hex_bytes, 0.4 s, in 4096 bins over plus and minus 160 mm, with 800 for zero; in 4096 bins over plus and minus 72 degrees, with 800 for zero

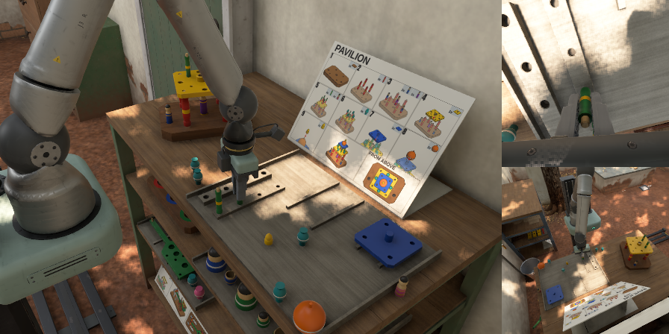R -25 622 759, -1 100 0, 38 0 -93, 13. Base. Camera 1533, 0 59 81, 100 0 0

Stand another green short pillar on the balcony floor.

8127FA75A800800800EA1800800800
